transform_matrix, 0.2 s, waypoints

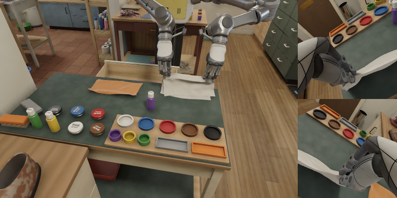R 716 36 902, 1 8 -100, 100 -3 1, 0, tips 16 37 135, 25 52 135, 7 52 136, -11 51 131. L 716 220 901, 0 -8 -100, -100 2 0, 0, tips 17 -43 136, 26 -54 136, 7 -51 134, -12 -51 132. Base. Camera 1506 62 1376, -77 -11 -63, -15 99 0
right matrix: 0.026 1.000 0.011 0.716 0.997 -0.026 0.077 0.036 0.078 0.009 -0.997 0.902; gripper: 0.000; thumb: 0.016 0.037 0.135; index: 0.025 0.052 0.135; middle: 0.007 0.052 0.136; ring: -0.011 0.051 0.131
left matrix: -0.023 -1.000 0.001 0.716 -0.996 0.023 -0.085 0.220 0.084 -0.003 -0.996 0.901; gripper: 0.000; thumb: 0.017 -0.043 0.136; index: 0.026 -0.054 0.136; middle: 0.007 -0.051 0.134; ring: -0.012 -0.051 0.132
base: 0.000 0.000 0.000

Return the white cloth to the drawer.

right matrix: 0.024 1.000 0.007 0.714 0.999 -0.025 0.048 0.035 0.048 0.005 -0.999 0.924; thumb: 0.018 0.052 0.131; index: 0.023 0.046 0.132; middle: 0.007 0.048 0.133
left matrix: -0.028 -0.997 0.076 0.715 -0.997 0.023 -0.074 0.219 0.072 -0.078 -0.994 0.923; thumb: 0.019 -0.061 0.130; index: 0.023 -0.045 0.132; middle: 0.006 -0.050 0.134; ring: -0.012 -0.052 0.132
base: 0.000 0.001 0.000
